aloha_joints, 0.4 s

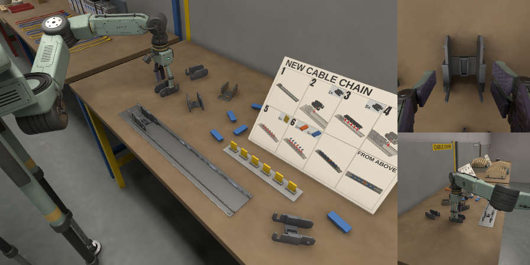R joints -61 109 87 102 -109 -89 -39, 716 69 59, 0 0 -100, 3 100 0, 72. Torso joints 612. Base. Camera 187 -777 643, 47 57 -67, 75 -66 -4
[-1.062, 1.896, 1.514, 1.774, -1.898, -1.561, -0.685, 0.60, 0.612, 0.000, 0.000, 0.000]

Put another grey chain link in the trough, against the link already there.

[-1.061, 1.865, 1.543, 1.795, -1.861, -1.535, -0.707, 0.27, 0.612, 0.000, 0.000, 0.000]
